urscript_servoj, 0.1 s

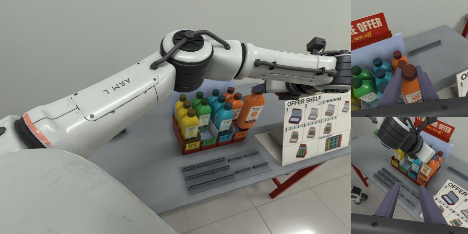R joints 105 45 -88 64 136 -83 -60, 574 -175 414, 7 74 -67, 99 -10 0, 44. L joints 102 -7 -106 52 57 -87 95, 700 58 319, 66 44 -61, 56 -83 0, 32. Torso joints 398. Base. Head 36 42. Camera 138 50 593, 60 44 -67, 59 -81 0
servoj([1.8324, 0.7794, -1.5299, 1.1128, 2.3782, -1.4499, -1.0548]) # right
rq_move(167) # right
servoj([1.7824, -0.1270, -1.8462, 0.9092, 1.0027, -1.5157, 1.6607]) # left
rq_move(190) # left
set_torso([0.398])
set_base([0.000, 0.000, 0.0000])
set_head([0.6285, 0.7331])

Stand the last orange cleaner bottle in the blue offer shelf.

servoj([1.8327, 0.7814, -1.5295, 1.1167, 2.3785, -1.4486, -1.0535]) # right
servoj([1.7666, -0.1460, -1.8623, 0.8455, 0.9787, -1.5220, 1.6684]) # left
rq_move(210) # left
set_base([0.000, 0.000, -0.0001])
set_head([0.6275, 0.7330])
